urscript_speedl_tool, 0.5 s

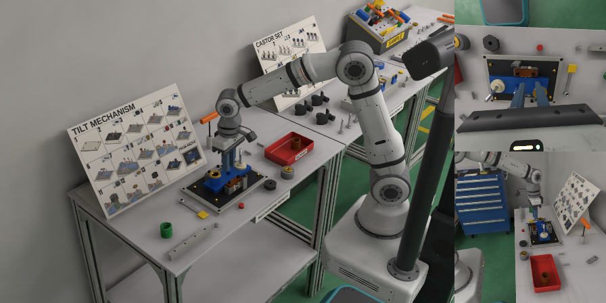R 3 967 1323, -1 100 0, -58 0 -81, 20. Camera 1081, 0 57 82, 100 0 0

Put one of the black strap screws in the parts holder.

speedl(in_tool([0.017, 0.014, 0.081, 0.00, 0.00, 0.19]), a=5)
rq_move(208)
